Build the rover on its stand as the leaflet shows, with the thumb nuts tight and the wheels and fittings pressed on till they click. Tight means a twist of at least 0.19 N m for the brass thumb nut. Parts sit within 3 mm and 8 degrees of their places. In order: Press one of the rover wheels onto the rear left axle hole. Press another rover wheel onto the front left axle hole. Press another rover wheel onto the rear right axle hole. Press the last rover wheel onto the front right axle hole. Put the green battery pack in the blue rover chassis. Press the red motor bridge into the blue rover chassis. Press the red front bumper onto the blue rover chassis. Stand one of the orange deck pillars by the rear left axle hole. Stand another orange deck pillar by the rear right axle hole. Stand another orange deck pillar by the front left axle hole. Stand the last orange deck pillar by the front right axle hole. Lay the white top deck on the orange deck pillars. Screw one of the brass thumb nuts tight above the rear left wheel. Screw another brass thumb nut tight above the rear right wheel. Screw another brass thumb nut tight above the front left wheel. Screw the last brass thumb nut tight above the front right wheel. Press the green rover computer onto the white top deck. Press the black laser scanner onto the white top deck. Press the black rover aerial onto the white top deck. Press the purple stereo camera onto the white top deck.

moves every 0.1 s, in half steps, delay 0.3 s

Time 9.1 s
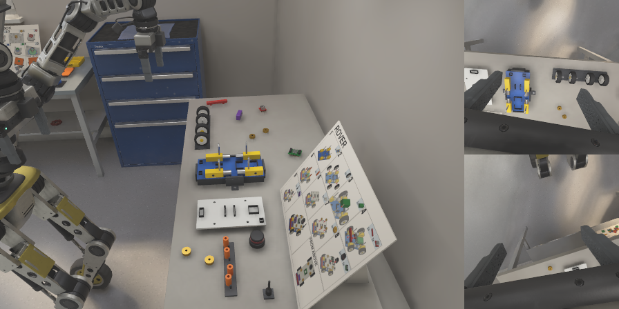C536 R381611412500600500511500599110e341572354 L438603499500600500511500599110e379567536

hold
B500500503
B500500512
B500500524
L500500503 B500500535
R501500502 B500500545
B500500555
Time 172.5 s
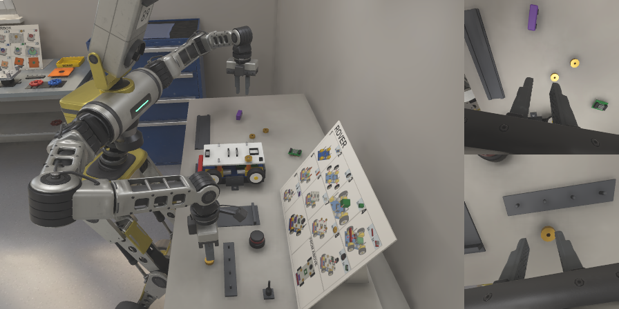C536 R480682387500600501518501402039e416606361 L507647549500600499596500471026e465615603

hold
hold
hold
hold
R503508500
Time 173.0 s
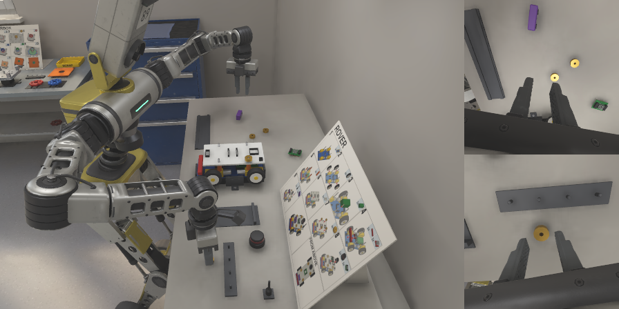C536 R480682387500600500519500402039e416606361 L507647549500600500596500471026e465615603

R506518501
R503520500e506520498
R500516500e499520496
R499516498
R500514500
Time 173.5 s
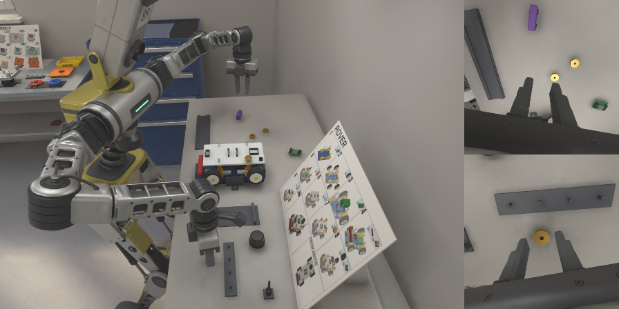C536 R481685387500600500519500402039e417608361 L507647549500600499596500471026e465615603

R500510500
hold
R500500500
R500498500500498500461
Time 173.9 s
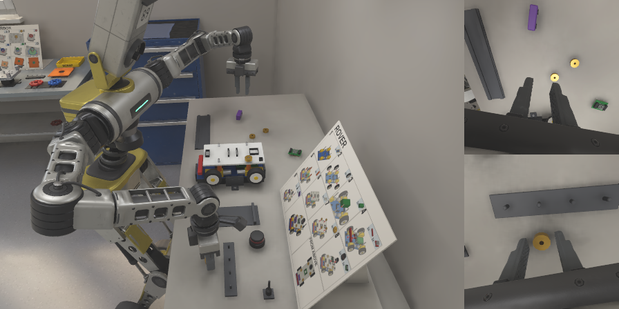C536 R481688387500600500519500402039e417610361 L507647549500600499596500471026e465615603

hold
R500500500
hold
hold
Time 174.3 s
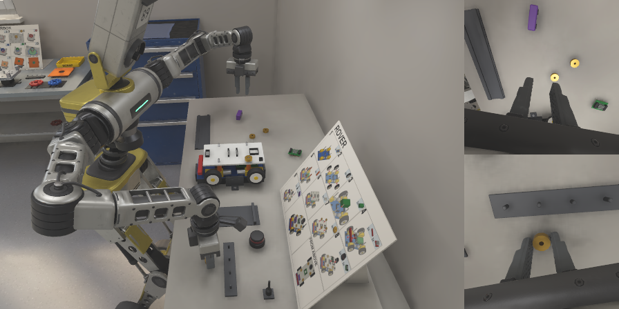C536 R481688387500600500520500402024e417610361 L507647549500600499596500471026e465615603

hold
R502470509500494500500
R505444519499482498500
R511448542498460501500
R518466563498440501500
R522476572500430500500
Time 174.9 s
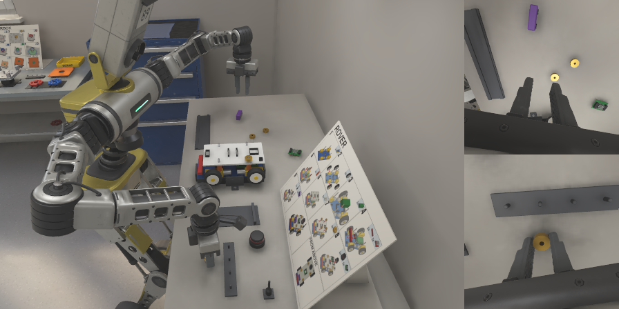C536 R481683388500600500524500403024e417608361 L507647549500600500596500471026e465615603

R521478573501430502500e547480523
R521478573501430502500e551480528
R521478573500430500500e548484528
R520478572500430500500e548488531
